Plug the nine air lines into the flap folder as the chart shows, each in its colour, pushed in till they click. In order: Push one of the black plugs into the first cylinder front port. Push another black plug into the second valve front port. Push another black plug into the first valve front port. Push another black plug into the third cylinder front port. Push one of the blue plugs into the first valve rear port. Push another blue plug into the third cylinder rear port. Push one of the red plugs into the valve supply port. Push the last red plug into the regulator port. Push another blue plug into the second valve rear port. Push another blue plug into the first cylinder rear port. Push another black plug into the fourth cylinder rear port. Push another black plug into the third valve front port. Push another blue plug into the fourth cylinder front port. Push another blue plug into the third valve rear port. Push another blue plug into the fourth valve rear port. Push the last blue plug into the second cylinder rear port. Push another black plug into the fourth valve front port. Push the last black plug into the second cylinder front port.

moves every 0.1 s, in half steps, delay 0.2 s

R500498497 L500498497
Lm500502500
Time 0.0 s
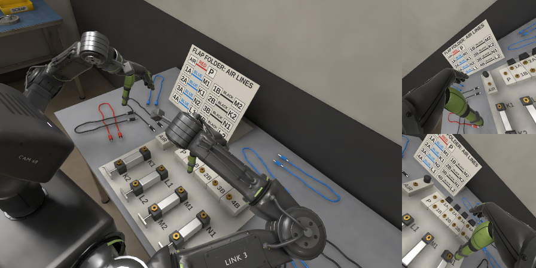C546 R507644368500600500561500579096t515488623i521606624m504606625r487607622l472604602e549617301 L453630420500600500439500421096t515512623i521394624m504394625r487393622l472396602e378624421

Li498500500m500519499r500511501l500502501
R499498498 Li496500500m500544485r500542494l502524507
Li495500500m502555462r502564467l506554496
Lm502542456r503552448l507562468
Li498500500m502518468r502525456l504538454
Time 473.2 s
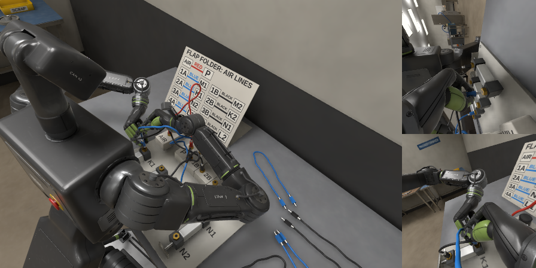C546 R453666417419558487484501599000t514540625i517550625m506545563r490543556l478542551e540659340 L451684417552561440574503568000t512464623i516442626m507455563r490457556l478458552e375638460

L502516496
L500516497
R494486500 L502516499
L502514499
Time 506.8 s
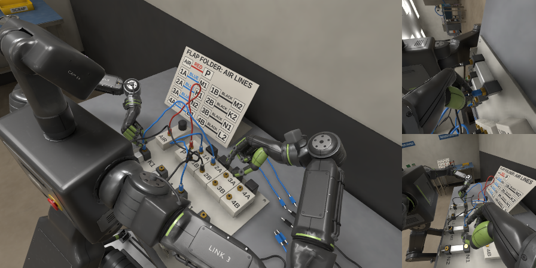C546 R526630350434571475465500594013t515527624i515567626m507543574r490540566l478539559e541619274 L451685417564558451561500579000t512461624i516444625m507455563r490457556l478459550e365638458

L498492501
Lt504477490i504522490
Lt505475489i505524489
Lt505473488i505525487
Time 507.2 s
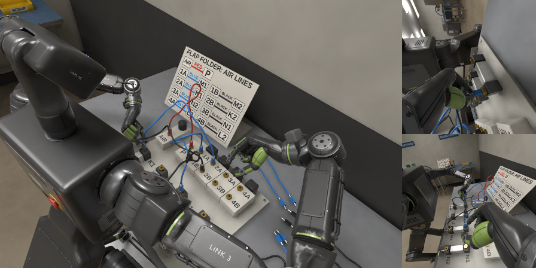C546 R526631350434571475465500594013t515527624i515567626m507543574r490540566l478539559e541619274 L451684417564559451561500580000t514461624i516444625m507455563r490457556l478459550e365637458

Lt504473488
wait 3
L497494500
L497492500
hold
hold
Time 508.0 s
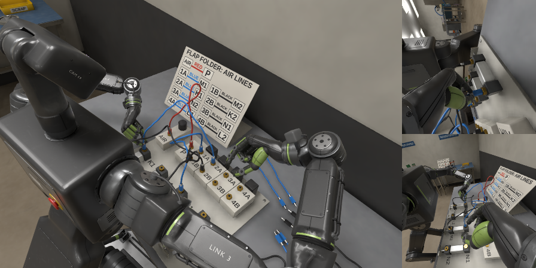C546 R526631350434571475465500594013t515527624i515567626m507543574r490540566l478539559e541619274 L451684417564560451561500580000t514461624i516445625m507455563r490457556l478459550e365637458

hold
L497492500
L497490500
hold
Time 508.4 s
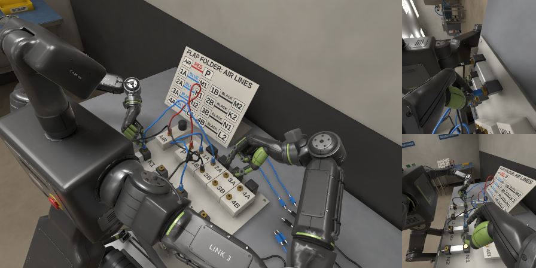C546 R526631350434571475465500594013t515527624i515567626m507543574r490540566l478539559e541619274 L451684417564560451561500580000t514462624i516445625m507455563r490457556l478459550e365637458

hold
hold
L497500500
L496506501
L496510501
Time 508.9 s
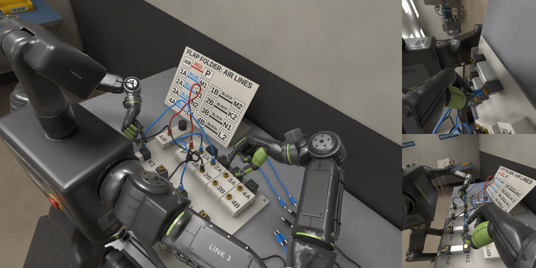C546 R526631350434571475465500594013t515527624i515567626m507543574r490540566l478539559e541619274 L451684417564559451561500580000t515462624i516445625m507455563r490457556l478459550e365637458

L496514501
L497518500
L498520501
hold
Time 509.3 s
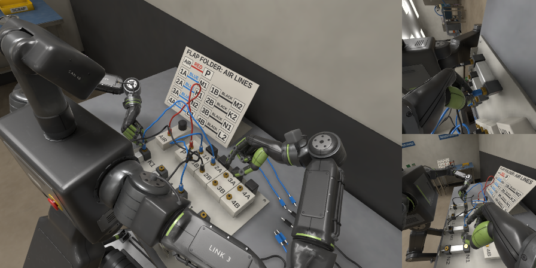C546 R526631350434571475465500594013t515527624i515567626m507543574r490540566l478539559e541619274 L451685417564559451561500579000t513461624i516444625m507455563r490457556l478459550e365638458

L497516503
hold
hold
L498508501t507471486i506528486
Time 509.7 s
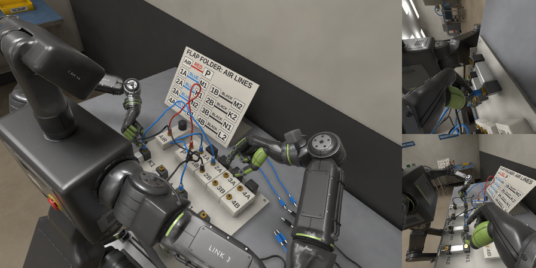C546 R526631350434571475465500594013t515527624i515567626m507543574r490540566l478539559e541619274 L451685417564558451561500579000t512461624i516444625m507455563r490457556l478459550e365638458

L498500501t507470486
L498500501t505480491i504520491m500500502r500501502l500501501
L498500501t503498498i501502498m500501504r500501504l501502505
Lt502511500i499490500m499501509r500503507l501503506
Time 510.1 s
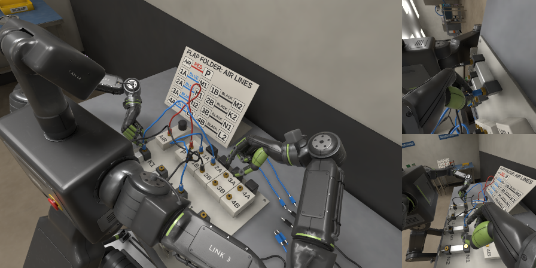C546 R526631350434571475465500594013t515527624i515567626m507543574r490540566l478539559e541619274 L451685417564559451561500580000t513461624i516444625m507455563r490457556l478459550e365638458

L496498501t502513500i499488500m499501506r500502508l501501507
L481488511t502513501i499487501m500500503
L467476523t500506501i499494501m500500502r500500502
L454460532t500501500i500499500m500500502r500500501l500500501
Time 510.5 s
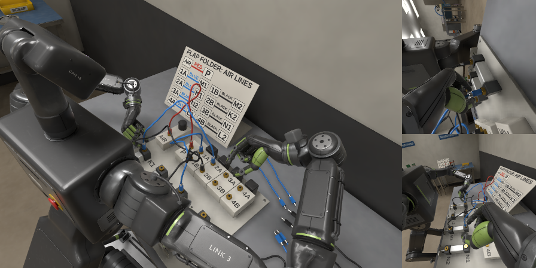C546 R526631350434571475465500594013t515527624i515567626m507543574r490540566l478539559e541619274 L451684417564559451561500580011t515471624i515435625m506456571r490460564l479461558e365638458

L449448536499500498500i500502500l500500501
L459440530495496491500t500499500m500500502
L473436521491492487500m500500502
L480436517488490484500
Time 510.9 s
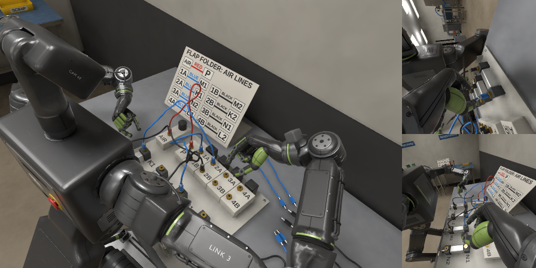C546 R526630350434571475465500594013t515527624i515567626m507543574r490540566l478539559e541619274 L441675425565558451560500580015t515474624i515432625m506456572r490460566l479461559e357633456

L480436517488488484500
L479438515488488484500
L480438514489490481500
L482436516489490481500
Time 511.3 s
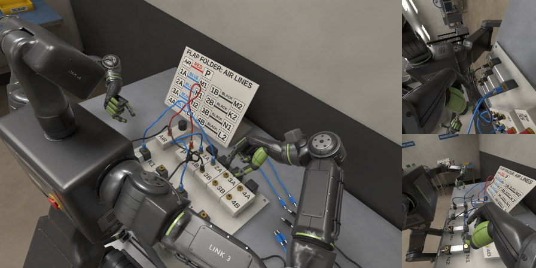C546 R526631350434571475465500594013t515527624i515567626m507543574r490540566l478539559e541619274 L437661429576546453553499585015t515474624i515432625m506457574r490460566l479461560e347629452

L482440516488490484500
L489464509494494490500
L497488503
hold
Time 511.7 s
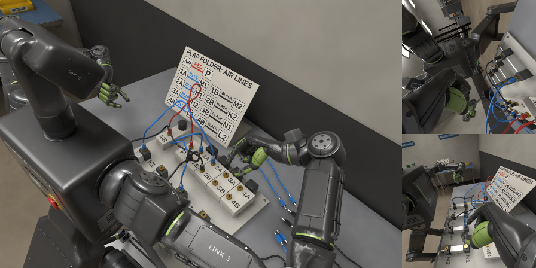C546 R526630350434571475465500594013t515527624i515567626m507543574r490540566l478539559e541619274 L434647432584532456546500589015t515474624i515432625m506457574r490460566l479461560e339625447

hold
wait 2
L499500498
L500502497
hold
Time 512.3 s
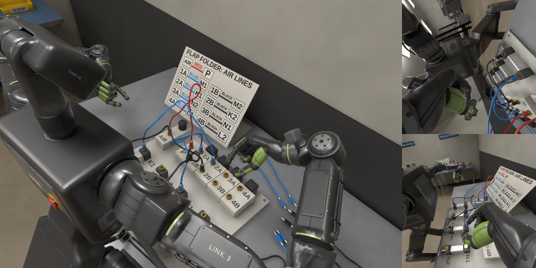C546 R526630350434571475465500594013t515527624i515567626m507543574r490540566l478539559e541619274 L434647432584532456546500589015t515474624i515432625m506457574r490460566l479461560e339625447

hold
hold
B497498500
B489491500
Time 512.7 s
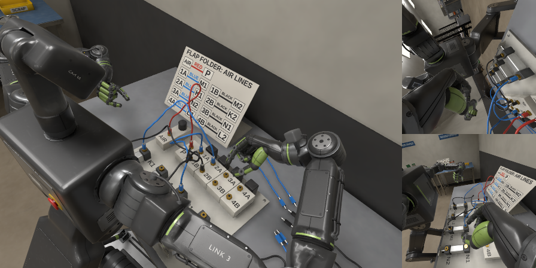C546 R526630350434571475465500594013t515527624i515567626m507543574r490540566l478539559e541619274 L434648432584532456546500589015t515474624i515432625m506457574r490460566l479461560e339625447

B479481500
B469472500
B461465500
B457461500
